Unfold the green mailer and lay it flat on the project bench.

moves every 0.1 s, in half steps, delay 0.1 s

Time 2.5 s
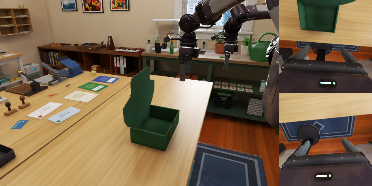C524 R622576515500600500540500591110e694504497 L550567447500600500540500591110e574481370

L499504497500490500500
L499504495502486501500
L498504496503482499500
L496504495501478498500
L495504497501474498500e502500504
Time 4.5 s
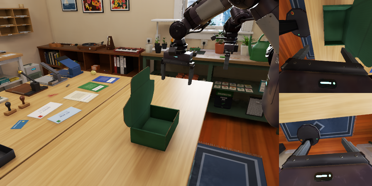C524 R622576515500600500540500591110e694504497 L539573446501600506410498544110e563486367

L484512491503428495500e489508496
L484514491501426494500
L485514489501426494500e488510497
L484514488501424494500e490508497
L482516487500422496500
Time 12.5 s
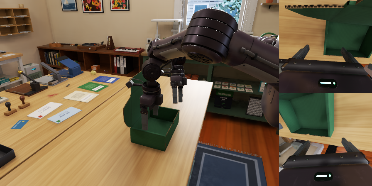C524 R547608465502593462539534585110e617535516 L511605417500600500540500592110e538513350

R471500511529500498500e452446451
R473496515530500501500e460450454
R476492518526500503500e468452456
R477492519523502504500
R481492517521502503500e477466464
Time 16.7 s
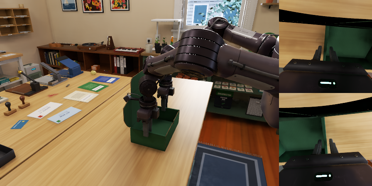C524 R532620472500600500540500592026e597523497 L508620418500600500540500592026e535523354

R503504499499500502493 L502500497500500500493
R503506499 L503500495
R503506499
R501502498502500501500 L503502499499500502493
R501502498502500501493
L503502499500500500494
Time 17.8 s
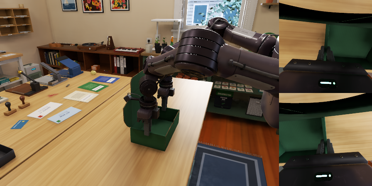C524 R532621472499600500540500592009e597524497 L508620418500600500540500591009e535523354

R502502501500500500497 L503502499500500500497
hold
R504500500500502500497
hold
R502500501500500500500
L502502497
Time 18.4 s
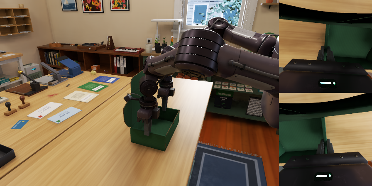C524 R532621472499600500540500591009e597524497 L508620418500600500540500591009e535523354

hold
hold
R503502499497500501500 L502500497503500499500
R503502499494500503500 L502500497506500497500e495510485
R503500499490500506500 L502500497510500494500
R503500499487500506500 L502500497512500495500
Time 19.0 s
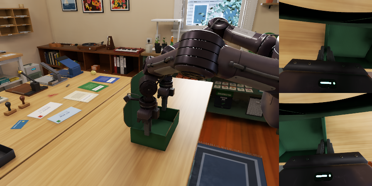C524 R532621472499600498540503592009e598524498 L508620418501600502540497592009e535524352

R504502500484500507500e522522529 L502502497515500495500e496516467
R504502500482500508500 L502500497517500491500
R502502501482500508500 L501500498518500492500
R502502501482500508500 L502500497518500492500
R503502502482502508500 L502500497518500492500
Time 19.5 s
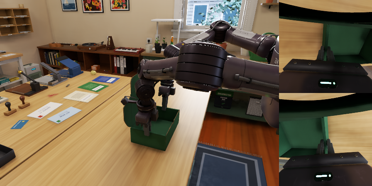C524 R531621472492598484539517590011e604528506 L508620418507599516539483590010e534528343

R503502502482502508500 L502500497518502492500
R503502502482500508500 L502500497517502491500
R503500502482500508500 L502500497517500491500
R503500502484500507500 L500500496516500493500
R503500502485500505500 L500500496513500494500
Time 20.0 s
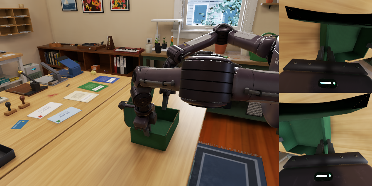C524 R532621472486594469537534586012e611532512 L508620418514594531538466586011e534532333

R503500502488502505500 L500500496509500496500
R503500502 L500502496506500497500
R503500502496500502500
hold
hold
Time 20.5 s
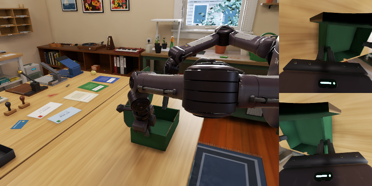C524 R532620472483591462536541583013e614534515 L508620418517591538536458583011e534534329

R503502499500500500500 L503500499500500500500
hold
hold
hold
R503500499499500502514 L501500498500500500515
R503500499497500501509 L499500497503500499510
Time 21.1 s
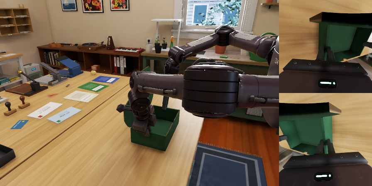C524 R532620472483591462536541584013e614534515 L508620418517591538537459584011e534534329

R502500501
hold
L503498499
L503500499
R503502499502500501500 L503500499497500501500
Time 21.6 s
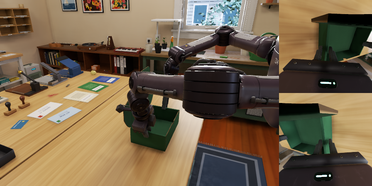C524 R532620472483591461536542583022e615535515 L508620418517591539536458583021e535534329

R503502499508500498500 L503502499494500503500
R503502499513500494500 L502502501487500506500
R501502498518502492500 L503502499481500510500
R501504498524500491500 L503502499475502511500
R501502498528500488500 L503504499472502512500
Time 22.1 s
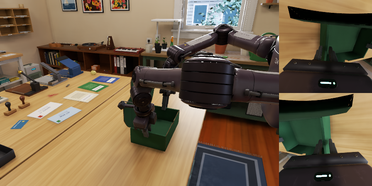C524 R532621472487595472538531587022e611533512 L508620418512595528538470587021e534532333

R503502499530500487500 L503502499472500512500
R503500499530500487500 L502502497471498514500
R503500499529500486500 L504500498471500514500e507474576
R503500499528500488500e453478441 L503500499472500512500
R504502500525500489500 L502502501475500511500
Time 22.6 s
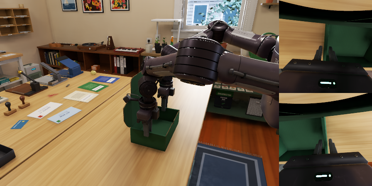C524 R532621472498600496540504591022e599527501 L508620418502600504540496591021e534526350

R503502499521500491500 L500502500479500509500
R502502497516500493500 L503502499483500506500
R501500498512500495500 L503502499487500506500
R503502499508500498500 L503502499493500505500
hold
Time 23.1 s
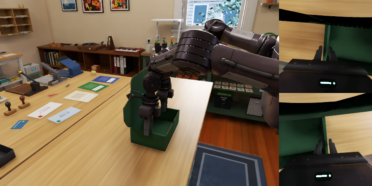C524 R532621472506599515540484590022e591525489 L508620418494599485540517590021e536524364

hold
R503500499500500500478 L503502499500500500478
hold
hold
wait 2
L503500499
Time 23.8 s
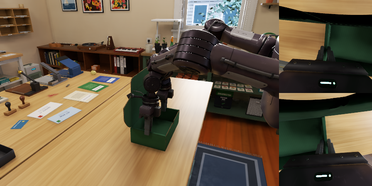C524 R532621472506599516540483590013e590525489 L508620418493598484540518590011e537524365

hold
hold
R502502497
R502502497497500501500 L503500499503500499500
R502502497494500503500 L503500499508500498500
R501502498488500505500 L503500499512500495500
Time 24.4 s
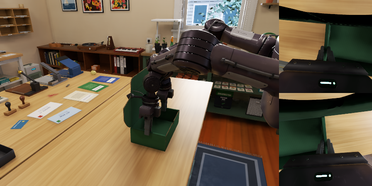C524 R532621472506599515540484590010e591525489 L508620418494599485540516590010e536524364

R501502498485500505500 L503500499515500495500
R501502498484500507500 L504500500516502493500
R501502498484502507500 L504502500516502493500
R501502498484502507500 L503500502516500493500
R501502498483500509500 L503500502517500491500
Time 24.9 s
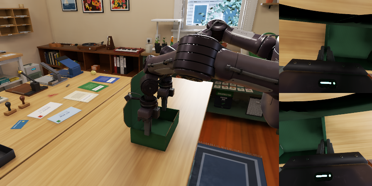C524 R532621472500600501540499592009e596526497 L508620418499600498540502592008e534526354

R501502498482500508500 L503500502518500492500
R501500498482500508500 L503500502517500491500
R501500498484502507500e520502521 L503500502516502493500
R502500497490502506500 L504502500512502495500
R500502496493500505500 L504502500506500497500
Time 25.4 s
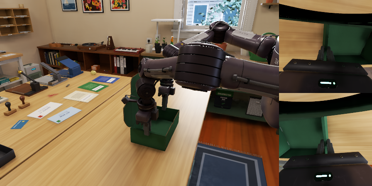C524 R532621472495599488540513591010e602528505 L508620418505599512540486591009e533528344

L503502502504500498500
L503500502
hold
hold
R499502497495500504500 L502500501504500498500
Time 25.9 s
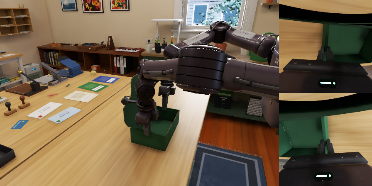C524 R532621472494599486540516590010e603528505 L508620418506599515540484590009e533529343

R499502497493500505500 L502500501506500497500
R499502497490500506500 L504502500509500496500
R500502496486500508500 L504502500513500494500
R500502496482502508500 L504502500516502493500
R502502497481500510500 L504502500517502491500
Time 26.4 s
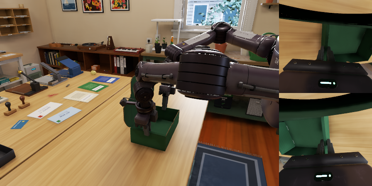C524 R532620472490597479539523589011e606530508 L508620418510597522539476589010e533530339

R501502498481500510500 L505500503518502492500
R501502498481500510500 L505500503518500492500
R501502498482500508500 L503500502517500491500
R501500498484502507500 L502500501516500493500e503504483
R501502498488502505500 L503500502512500495500
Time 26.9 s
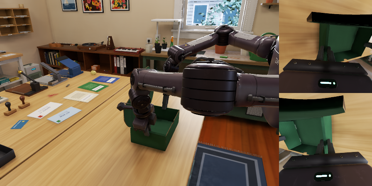C524 R532620472484592465537538585012e613534514 L508619418515593535537462585011e534534331

R502502497491500504500 L504502500506500497500
hold
hold
hold
L503502502504502498500
R502502497496500502500
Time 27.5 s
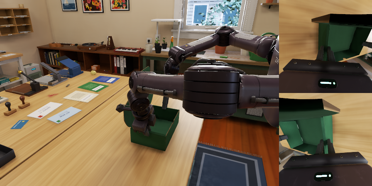C524 R532620472482590461536543583013e615535515 L508619418517590539536457583011e534534329

R500502496494500503500 L503502502506500497500
R500502496491500504500 L504502500507500495500
R500502496487500506500 L504500500510500494500
R502502497484500507500 L504500500513500494500
R502502497484500507500 L503500502515500495500
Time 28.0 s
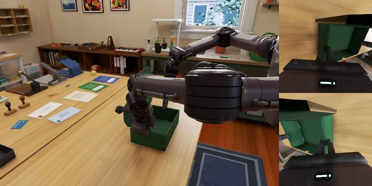C524 R532620472481588457535548581013e617536516 L508619418519588543535453581012e535536327

R502502497487500506500 L503500502515500495500
R502502497487500506500 L503500502516502493500
R500502496484500507500 L504502500515502495500
R502502497488500505500 L506502501510500494500
R502502497494500503500 L505500503506500497500
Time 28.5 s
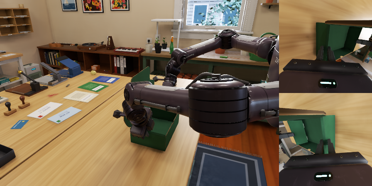C524 R532620472476581446532559574014e621540519 L508619418523581553533442574012e536539322

hold
R502502497496500502500 L505502503504502498500
hold
hold
R500504496497500501514 L503502502501500498507
